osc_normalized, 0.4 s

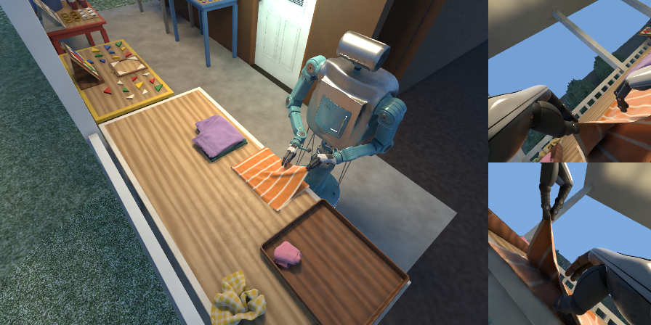R 434 -1 840, 74 27 -62, 58 22 79, 43, tips 15 18 124, 21 76 125, 4 76 125. L 411 130 932, 67 -24 -70, -66 24 -72, 0, tips 13 -38 126, 19 -50 125, 4 -48 126. Base. Camera 1215 565 1970, -41 -49 -77, -80 60 4

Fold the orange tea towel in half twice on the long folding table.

[0.038, -0.071, 0.000, -0.001, 0.000, -0.020, 0.10, 0.000, 0.000, 0.000, 0.000, 0.000, 0.000, 0.000, 0.000, 0.000, -0.010, 0.010, -0.034, -0.001, -0.001, 0.021, 1.00, 0.000, 0.000, 0.000, 0.000, 0.000, 0.000, 0.000, 0.000, 0.000, 0.000, 0.000, 0.000]
